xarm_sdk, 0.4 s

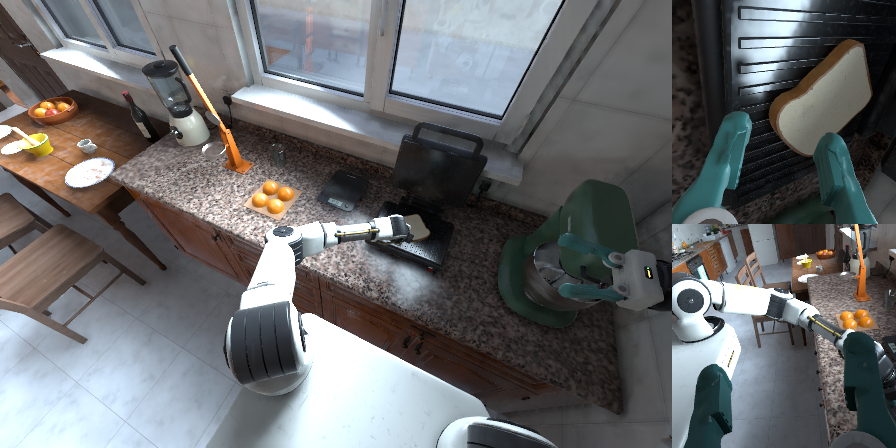R 346 -193 538, -6 99 -12, 99 7 10, 72. L 598 73 118, 54 -9 -84, 83 -13 55, 42. Camera 10 32 904, 54 27 -80, 45 -89 0
right.set_servo_cartesian([346.4, -192.9, 538.1, 141.7, -81.1, 132.3])
right.set_gripper_position(850)
left.set_servo_cartesian([598.5, 72.7, 117.9, 146.7, 0.0, 81.0])
left.set_gripper_position(495)

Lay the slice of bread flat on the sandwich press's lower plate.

right.set_servo_cartesian([346.3, -192.0, 538.4, 141.9, -81.0, 132.1])
left.set_servo_cartesian([570.4, 136.9, 160.6, 147.1, 0.0, 81.0])
